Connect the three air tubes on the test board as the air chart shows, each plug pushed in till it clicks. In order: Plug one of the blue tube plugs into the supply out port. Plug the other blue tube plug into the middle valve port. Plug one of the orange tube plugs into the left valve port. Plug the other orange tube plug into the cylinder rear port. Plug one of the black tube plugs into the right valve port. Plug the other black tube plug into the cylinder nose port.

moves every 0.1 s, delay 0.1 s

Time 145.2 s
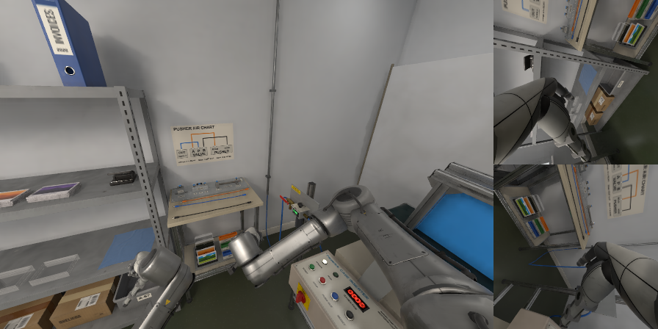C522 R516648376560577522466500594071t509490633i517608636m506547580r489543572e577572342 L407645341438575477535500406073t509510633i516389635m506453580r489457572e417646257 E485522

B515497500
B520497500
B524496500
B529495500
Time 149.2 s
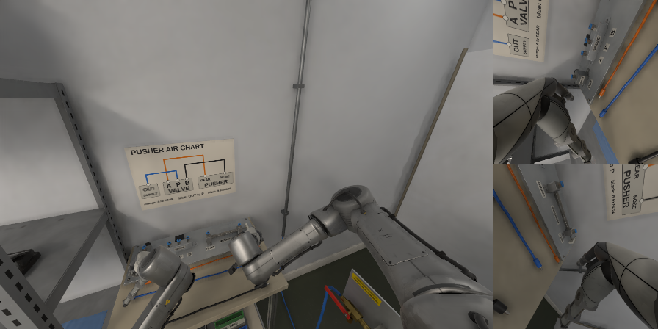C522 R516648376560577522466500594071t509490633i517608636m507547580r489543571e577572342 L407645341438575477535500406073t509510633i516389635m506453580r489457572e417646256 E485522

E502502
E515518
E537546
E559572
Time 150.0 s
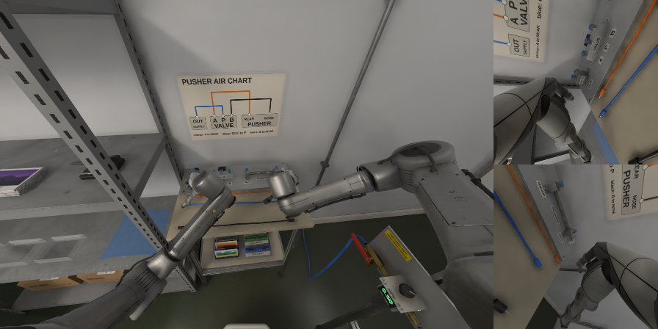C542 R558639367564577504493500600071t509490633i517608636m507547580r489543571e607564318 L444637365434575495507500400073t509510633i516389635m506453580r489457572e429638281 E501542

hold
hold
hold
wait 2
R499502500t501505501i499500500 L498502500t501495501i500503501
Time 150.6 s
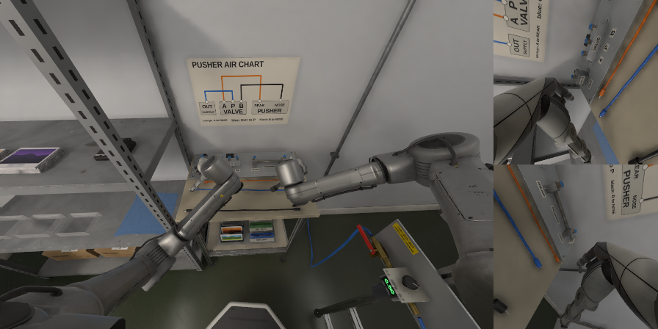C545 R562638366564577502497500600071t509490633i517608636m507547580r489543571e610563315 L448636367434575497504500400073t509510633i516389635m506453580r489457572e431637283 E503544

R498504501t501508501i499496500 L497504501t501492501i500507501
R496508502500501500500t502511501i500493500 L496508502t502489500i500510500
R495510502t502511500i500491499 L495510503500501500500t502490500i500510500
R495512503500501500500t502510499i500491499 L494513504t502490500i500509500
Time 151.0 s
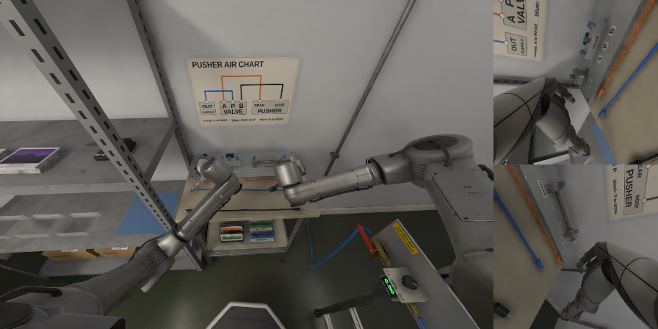C545 R561641367564577501498500600058t510500634i516601636m507547580r489543571e608564315 L447639368434575497504500400058t510500634i516399636m506453580r489457572e430637283 E503544

R494513504500501500500t502509500i500491500 L493514505500501500500t502490500i500510500
R494515505500501500500t501509500i500490500 L492516505t502490500i500511500
R493516504500501500500t502510500i500489500 L492517505500501500500t502490500i500510500
R493517504501502500500t502510500i500489500e486512504 L492517506t502490500i500510500
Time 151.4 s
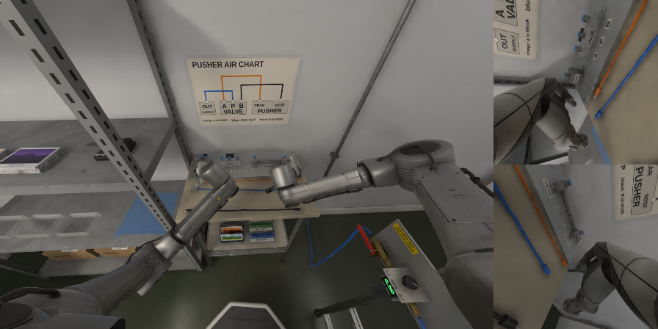C545 R559647369565576500500501600040t512512634i516589635m507547580r489543571e605569316 L444646371434575498503499400039t512488634i517412636m506453580r489457572e429638281 E503544

R493516505t502509500i500489500 L492517506501501500500t502491500i500510500
R494515505500501500500t501508500i500495500 L492516506501501499500t501492500i499506499
R494515504500501500500t501507500i500495500 L492515504500502499500t501493500i500506499
R494513503t499500500i500495499 L494513503t499500500i500506499r500500499
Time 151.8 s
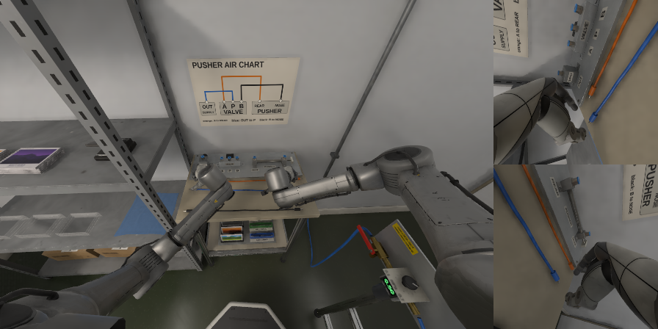C545 R557655371565576498502501600023t514523634i516578636m507547580r489543571e600574318 L441653374434575499501500400023t514477634i516422635m507453580r489457572e426638279 E503544

R495511503501501500500t500510498i501483497m500500497r500500498 L495512503t500491498i502516497m500500497r500500497
R497508502t500500501i500499500m500500501r501500500 L496508502t500500501i500500501m501500500r501500500
R498506501t500503500i500499500m500500501r500500501 L497505501t500497500i500500501m500500501r500500501
Rt499498501i499507502 L498502500t500502501i499493502
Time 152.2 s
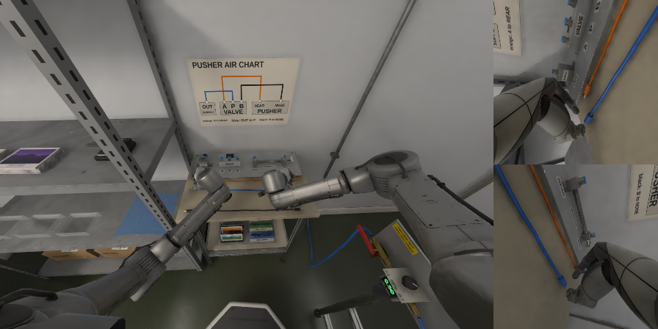C545 R555660373565576498503500600014t515528634i517570635m507547579r490543570e596578318 L439658375434575499500499400015t515472634i517430635m507453579r490457570e425639278 E503544

Ri499503501
R500499499 Li499498500
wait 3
L501499500
R500498498
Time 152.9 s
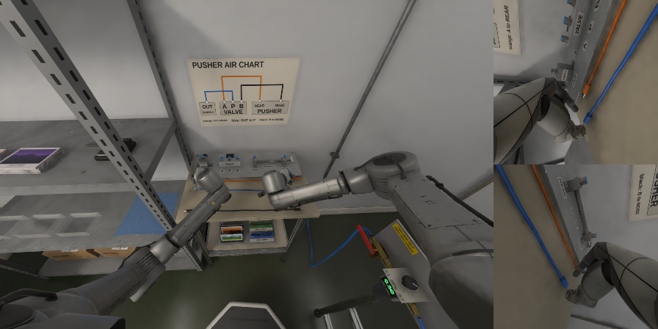C545 R555660373565576498503500600017t515527634i516574636m507547580r489543572e595579318 L439659375434575499500499400018t515473634i516426636m507453580r489457571e425639278 E503544

hold
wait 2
R500500499 L500500499
R500502499 L500502499
R500504499 L500504499
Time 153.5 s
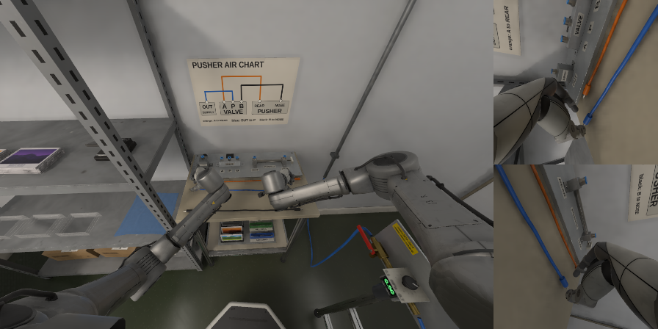C545 R555660373565576498503500600017t515527634i516574636m507547580r489543572e595579318 L439659376434575499500499400018t515473634i516426636m507453580r489457571e425639278 E503544

R500505499 L500505499
R500505499 L500505499
R499505499e496501502 L500505498
R499505499 L500505498
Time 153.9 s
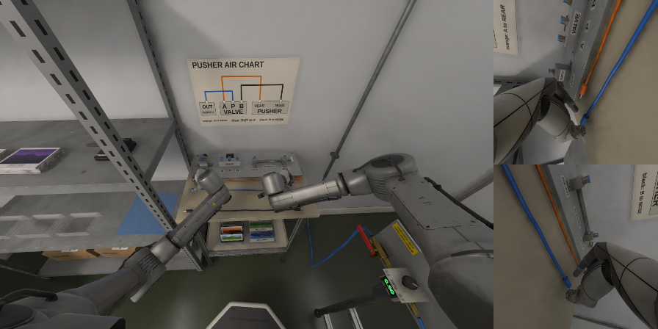C545 R555662373565576498503500600017t515527634i516574636m507547580r489543572e595580318 L439661376434575499500499400018t515473634i516426636m507453580r489457571e425639278 E503544

R500505499 L500505499
R500505499 L500504500
R501503499 L500503499
R500501499
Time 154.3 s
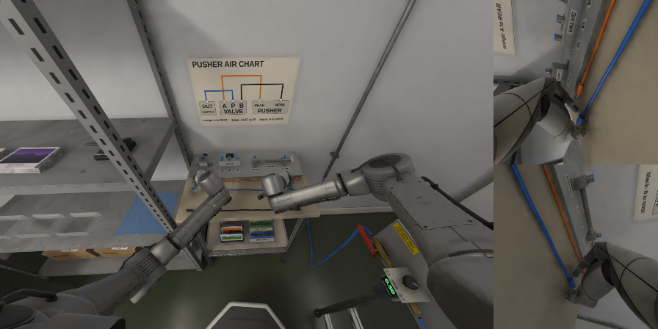C545 R554665373565576498503500600017t515527634i516574636m507547580r489543572e594581318 L439663376434575499500499400018t515473634i516426636m507453580r489457571e425639277 E503544

hold
R500500499
Ri500501500
Rt501504500i501496500 Lt500496500i500504500
Rt501506500i501494500 Lt501494500i500506500
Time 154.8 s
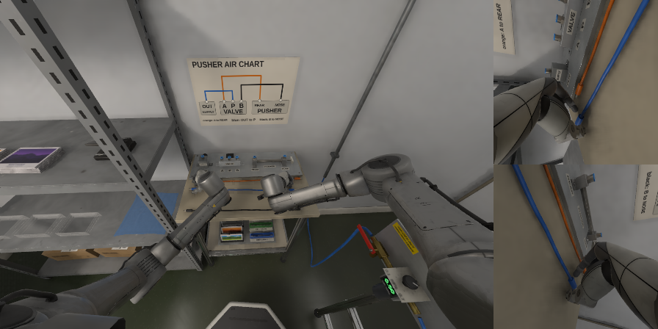C545 R554665373565576498503500600017t515527634i516574636m507547580r489543572e594581318 L439663376434575500500500400018t515473634i516425636m507453580r489457571e425639277 E503544

R500499499t501506500i501493500
Rt501505500i501492500 Lt501495500i501507500
Rt501505500i501492499 Lt501496500i501508500
Rt501505500i501492499 Lt501496500i501508499
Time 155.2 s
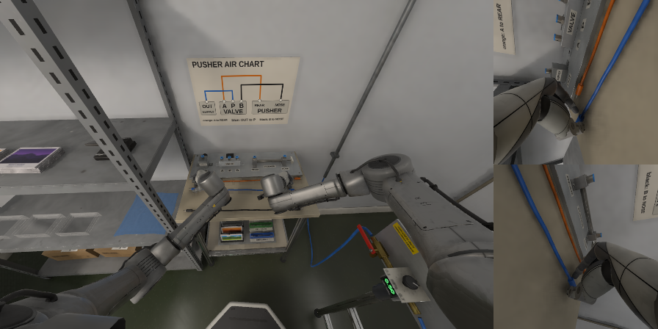C545 R554665373565576498503500600007t516534634i516568636m507547580r489543572e594581318 L439663376434575500500500400009t516466634i516429636m507453580r489457571e425639277 E503544

Rt501504500i501492499 Lt500496500i501509499
Rt501505500 Lt501496500i501509499
Rt500504499 Lt501496500
Rt502516494i503485494m500500498r500500498 Lt500499500i501503499
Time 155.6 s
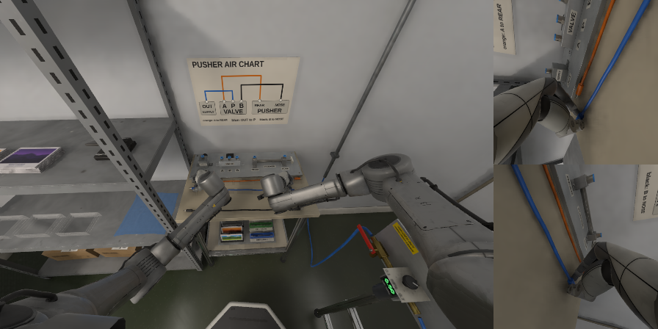C545 R554665373565576498503500600001t516537635i517562636m507547580r489543572e594581318 L439663376434575500500500400002t516462635i517436637m507453580r489457571e425639277 E503544

Rt503527489i505474488m500500496r500500497 Lt501490497i502513496m500500499r500500499
Rt503532485i506469483r500500497 Lt502478491i504524490m500500496r500500497
Rt503530486i506470484m500500497r500500497 Lt504468485i507533483
Rt503531486i506469484m500500497r500500497 Lt503470485m500500497r500500497
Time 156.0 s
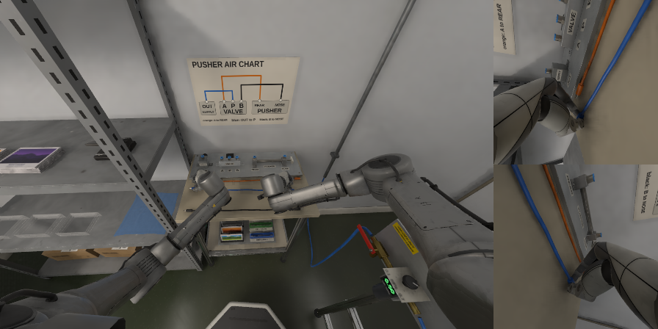C545 R554665373565576498503500600000t517539634i518561635m507547577r489543569e594581318 L439663376434575500500500400000t517460634i517438636m507453578r489457569e425639277 E503544

Rt503531486m500500497r500500497 Lt503470486i506533483m500500497r500500497
Rt503531486m500500497r500500497 Lt503470486m500500497r500500497
Rt503531486m500500497r500501497 Lt503470487m500500497r500500497
Rt503531486m500500497r500501497 Lt503470486m500500497r500499497
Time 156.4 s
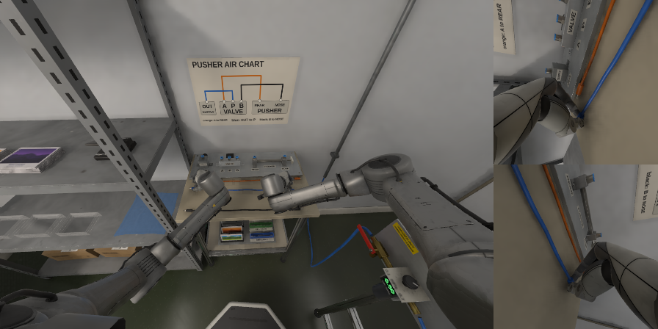C545 R555665373565576498503500600000t517539634i518561635m507547573r489544565e594581318 L439663376434575500500500400000t517460634i518439636m507453574r489457566e425639278 E503544

Rt503531486m500500497r500501497 Lt504470486m500500497r500499497
Rt503531486m500500497 Lt504470486m500500497r500499497
Rt503531486m500501497r500501498 Lt504470486m500500497
Rt503531486r500502499 Lt504470486m500499497r500499498
Rt503531486 Lt504470486
Rt503531486 Lt504470486r500498499
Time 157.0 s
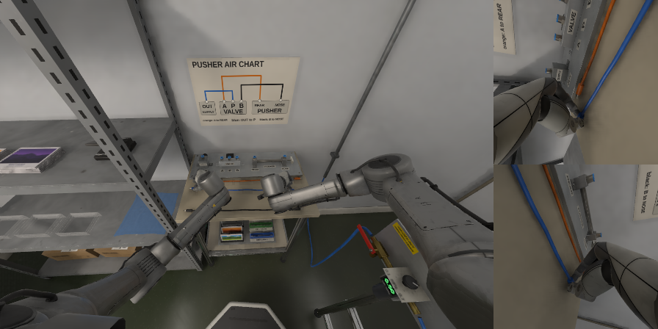C545 R555665373565576498503500600000t517539634i518561635m507549568r489547560e594581318 L439663376434575500500500400000t517460634i518439636m507452568r489455561e425639278 E503544

Rt503531486 Lt504470486
R500499499t503531486 L500500499t504470486
R500496499t503531486 L500498499t504470486e497497503
R500493499t503531486 L500494498t504470486
R499490499t503526489i505475488r500500499 L501490498t503471487i505531485m500500499
R499489499500501501500t501517494i503482493m500500499 L501488499t502479492i503523490r500500499
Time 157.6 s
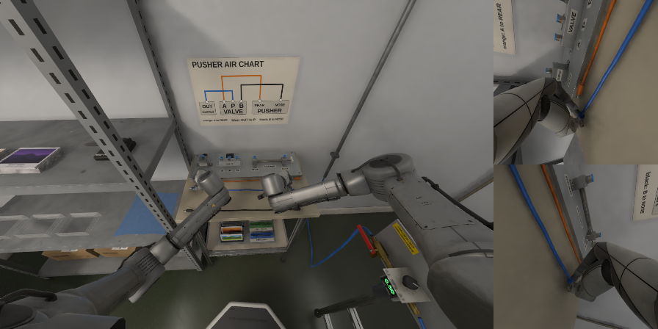C545 R555664373565576498503500600000t517539634i518561635m507549568r489547561e594580318 L439662375434575499500499400000t517460634i518439636m507451568r489453560e424639277 E503544

R499488499500500503500t501514496i503486495 L500488499501500498500t502487496i502516494
R499488500501500504500t501514495 L499488499503500496500t502486496
R498488501501500507500t501514495 L499487500504500493500t502486495
R497487502501500509500t501515495 L499487500505500491500t502485495r500500501
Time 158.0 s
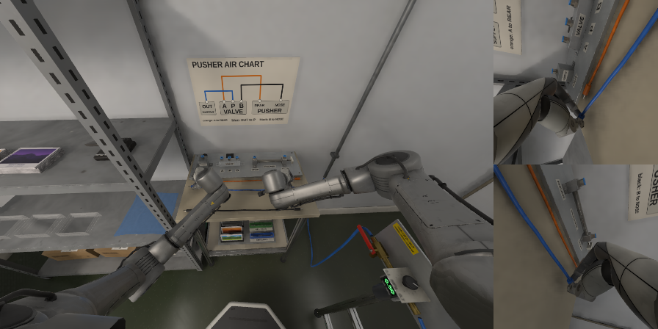C545 R554659373562578498503499600000t517539634i518561636m507549567r489547560e597578318 L439657375437577501500501400000t517461634i518439636m507452567r489453559e424639278 E503544

R498487502502500511500t501514495i501485494 L499488500505499489500
R498488503502500512500t501514495e515492495 L498489500506499489500
R497489503502500512500t502514495 L498489501507498488500
R497489505503500513500t502515495m500500501 L498489502507498487500
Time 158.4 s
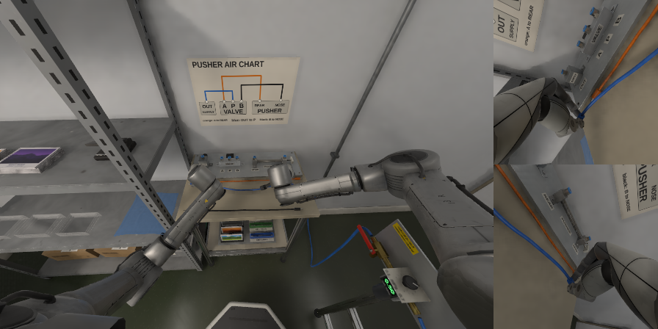C545 R552655374550587500503498600000t517539634i517561635m507549567r489547560e603575316 L439653376449586507502509400000t517461634i518439636m507452567r489453560e423640275 E503544

R497490505503500514500t502515495 L498490502507498487500
R497490506502500515500t502516495i503484494 L498490503507497486500
R496489507502500515500t502515495i503485494 L499490504507496486500
R496491506502500513500t502518494i503483493r500500501 L499491503506497488500
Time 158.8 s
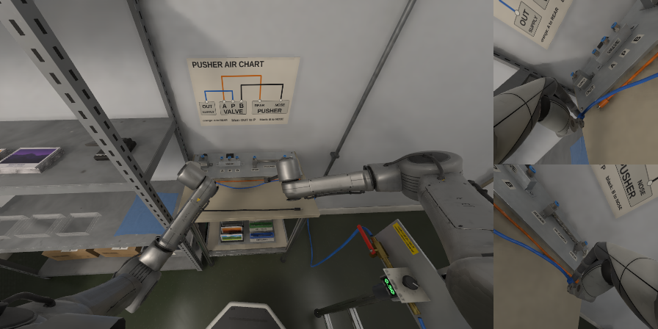C545 R550651377531595503504495600000t517539634i517561635m507548568r489547560e610573312 L438649378466593514508518402000t517461634i518439636m507452567r489453560e423641272 E503544

R498495503t501515495i502485494e505498497 L500495501504499493500
Rt502515495
Rt502515495
Rt502515495
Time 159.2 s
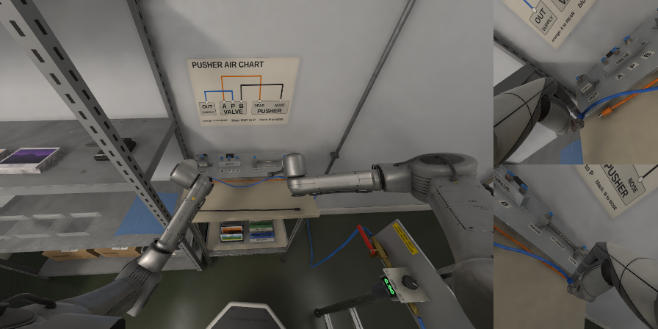C545 R549649379520598505505494600000t517539634i517561635m507549568r489547560e613573310 L438647379476595519513522403000t517461634i518439636m507452567r489453560e423642270 E503544

Rt502515495
Rt502515495
Rt502515495
Rt502515495
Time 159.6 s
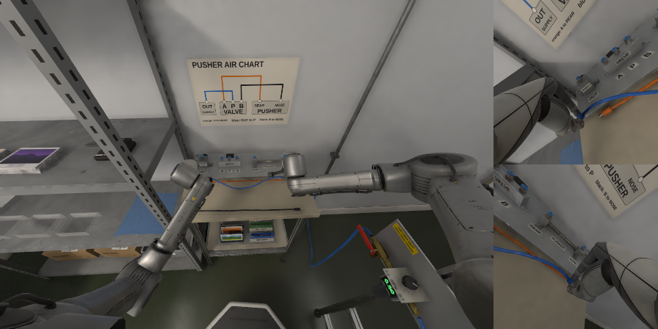C545 R549649379520598505505494600000t517539634i517561635m507549568r489547561e613573310 L438647379476595519513522403000t517461634i518439636m507452567r489453560e423642270 E503544

Rt502515495
Rt502515495
Rt502515495
Rt502515495
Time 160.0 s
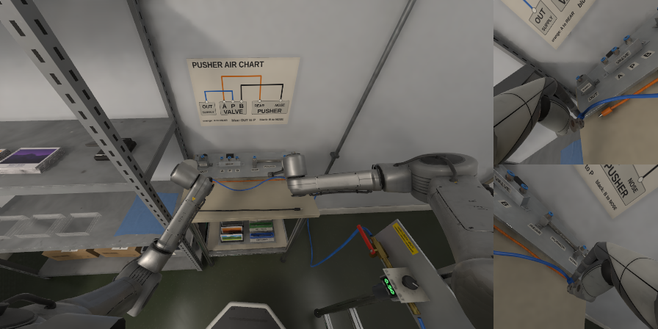C545 R549649379520598505505494600000t517539634i517561635m507549568r489547561e613573310 L438647379476595519513522403000t517461634i518439636m507452567r489453560e423642270 E503544

Rt502515495
Rt501515495
Rt501515495
Rt501515495
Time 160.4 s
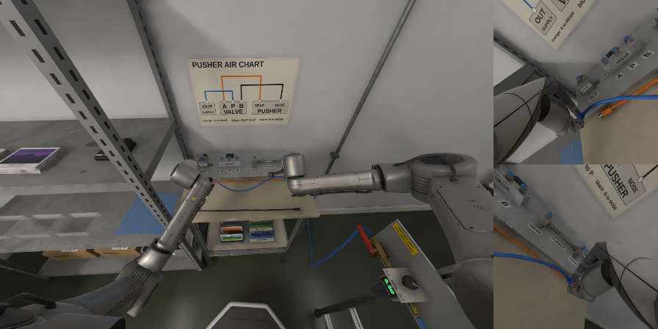C545 R549649379520598505505494600000t517539634i517561635m507549568r489547561e613573310 L438647379476595519513522403000t517461634i518439636m507452567r489453560e423642270 E503544

Rt501515495
Rt501515495
Rt501515495
Rt501515495
